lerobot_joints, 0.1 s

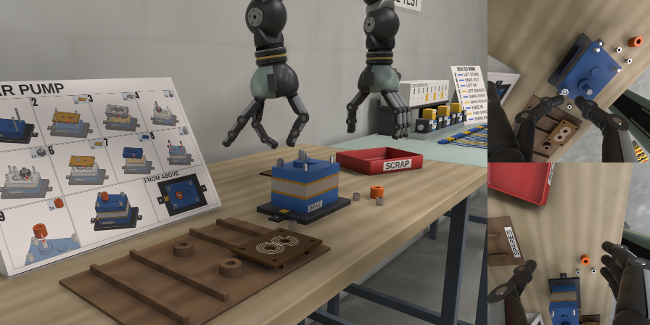R joints 91 48 -118 119 -66 -12 -21, 414 -236 142, 0 0 -100, -100 1 0, 103, tips 0 -61 145, 23 59 147, 0 59 147, -23 59 147. L joints 103 12 -133 99 -43 12 -151, 475 50 145, -9 -10 -99, -83 -54 13, 16, tips 0 18 144, 23 -104 128, 0 -15 145, -23 -104 128. Torso joints 926. Base. Camera -32 738 287, 65 -73 -21, -75 -66 -1
{"right_j1.pos": 91.2, "right_j2.pos": 48.4, "right_j3.pos": -117.5, "right_j4.pos": 119.2, "right_j5.pos": -65.7, "right_j6.pos": -12.0, "right_j7.pos": -21.3, "right_grip.pos": 82, "right_thumb_x.pos": 0.0, "right_thumb_y.pos": -61.2, "right_thumb_z.pos": 144.9, "right_index_x.pos": 23.0, "right_index_y.pos": 59.2, "right_index_z.pos": 146.7, "right_middle_x.pos": 0.0, "right_middle_y.pos": 59.2, "right_middle_z.pos": 146.8, "right_ring_x.pos": -23.0, "right_ring_y.pos": 59.4, "right_ring_z.pos": 146.8, "left_j1.pos": 102.9, "left_j2.pos": 11.6, "left_j3.pos": -133.4, "left_j4.pos": 98.9, "left_j5.pos": -42.9, "left_j6.pos": 12.4, "left_j7.pos": -151.2, "left_grip.pos": 12, "left_thumb_x.pos": 0.0, "left_thumb_y.pos": 18.3, "left_thumb_z.pos": 143.6, "left_index_x.pos": 23.0, "left_index_y.pos": -103.6, "left_index_z.pos": 128.1, "left_middle_x.pos": 0.0, "left_middle_y.pos": -14.9, "left_middle_z.pos": 145.0, "left_ring_x.pos": -23.0, "left_ring_y.pos": -103.8, "left_ring_z.pos": 127.7, "t1.pos": 925.8, "forward.pos": 0.0, "left.pos": 0.0, "turn_left.pos": 0.0}

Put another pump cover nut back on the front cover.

{"right_j1.pos": 91.2, "right_j2.pos": 48.3, "right_j3.pos": -117.5, "right_j4.pos": 119.1, "right_j5.pos": -65.7, "right_j6.pos": -12.0, "right_j7.pos": -21.3, "right_grip.pos": 82, "right_thumb_x.pos": 0.0, "right_thumb_y.pos": -61.7, "right_thumb_z.pos": 144.8, "right_index_x.pos": 23.0, "right_index_y.pos": 59.0, "right_index_z.pos": 146.7, "right_middle_x.pos": 0.0, "right_middle_y.pos": 59.1, "right_middle_z.pos": 146.7, "right_ring_x.pos": -23.0, "right_ring_y.pos": 59.2, "right_ring_z.pos": 146.7, "left_j1.pos": 103.4, "left_j2.pos": 13.1, "left_j3.pos": -131.6, "left_j4.pos": 100.9, "left_j5.pos": -45.2, "left_j6.pos": 11.3, "left_j7.pos": -143.1, "left_grip.pos": 18, "left_thumb_x.pos": 0.0, "left_thumb_y.pos": 21.3, "left_thumb_z.pos": 144.6, "left_index_x.pos": 23.0, "left_index_y.pos": -102.7, "left_index_z.pos": 129.1, "left_middle_x.pos": 0.0, "left_middle_y.pos": -19.9, "left_middle_z.pos": 146.0, "left_ring_x.pos": -23.0, "left_ring_y.pos": -102.8, "left_ring_z.pos": 128.7, "t1.pos": 925.7, "forward.pos": 0.0, "left.pos": 0.0, "turn_left.pos": 0.0}
